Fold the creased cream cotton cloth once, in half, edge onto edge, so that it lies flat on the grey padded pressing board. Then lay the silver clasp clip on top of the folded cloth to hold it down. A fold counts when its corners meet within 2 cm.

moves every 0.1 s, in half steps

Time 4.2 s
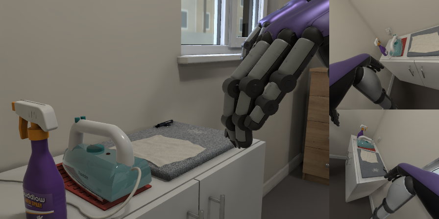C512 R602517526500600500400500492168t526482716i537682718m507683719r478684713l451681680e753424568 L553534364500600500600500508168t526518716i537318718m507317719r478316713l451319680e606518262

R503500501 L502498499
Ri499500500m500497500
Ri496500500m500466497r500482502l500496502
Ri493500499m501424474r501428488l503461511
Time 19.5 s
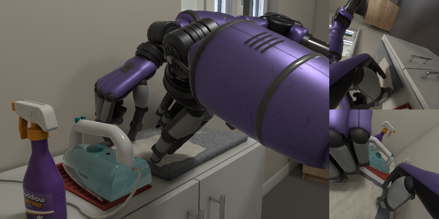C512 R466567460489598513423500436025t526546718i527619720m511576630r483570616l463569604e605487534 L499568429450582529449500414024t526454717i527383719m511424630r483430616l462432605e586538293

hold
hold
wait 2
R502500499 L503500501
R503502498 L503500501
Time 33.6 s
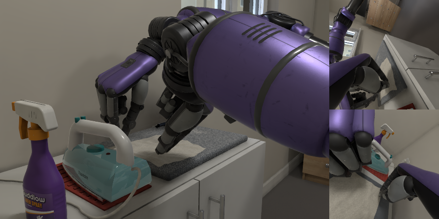C512 R466564460489598513423500436000t526574717i529593719m511579610r482575598l462573589e606485534 L499564430450581530449501414000t526426717i529407719m511421610r482425598l461427589e586534294

R507496505502498503500 L510498501501500502500
R515494510504494507500t503524491i504476491m500500498r500501498l500501499 L516496505502500503500t503475491i504524490m500499498r500499498l500500499
R522490515506492510500t502517493i502483493m500499503r500499502l501499502 L520494507504500507500t502483493i503517493m500501503r500501502l501501502
R526488518507490512500t501503498i500495498m500497511r500497508l502497509 L522490511504500507500t501496498i501505498m500501508r501505506l502504509
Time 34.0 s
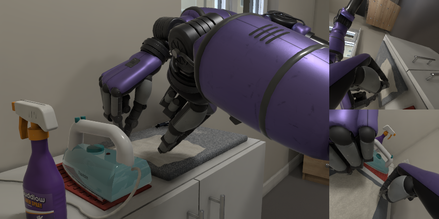C512 R468563461485598515425499434000t526574717i530593720m512579609r482576597l461574588e609484538 L501564431449580531449501414000t526427717i529407719m511421609r482425597l461427589e586535291

R530490520508488514500t500492500i498506500m499498517r500496515l502495512 L526494510505500509500t500508500i499494500m500505514r500502511l501503509
R531492522510488513500i499505501m499499509l501498507 L530494513505502509500t500506500i499495500m499502514r500503514l501503511e500520484
R533492523511486515500t501491501i499508501m500500504r500501506l500499503 L532494512508502510500t500509501i498492501r500501510
R538492522511484516500t500495500m500500504r500500504l500500503 L533492514508502510500m500500504r500502505l501501504
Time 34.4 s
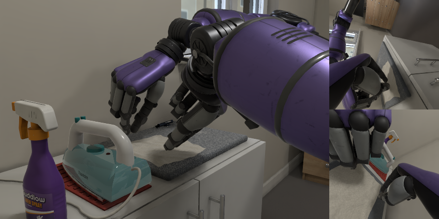C512 R473561467470593520432494427000t526565718i528598720m511576624r482572613l462569600e618483547 L506563434443575534449500414000t526434717i528401720m511424627r483430614l462432603e586537286

R537494525512484518500t500494500i499507500 L533494514508502510500t500507500i499494500m500499503r500500502l501500502
R535494526512484518500t500497500i499503500m500500504r500499502l501500503 L532496516508502510500t500503500i500497500
R535498526514482517500t500494500i499506500 L530500517509502511500t500506500i499494500
R535502526514482517500t500497500i499504500 L530500517509502511500t500503500i499496500
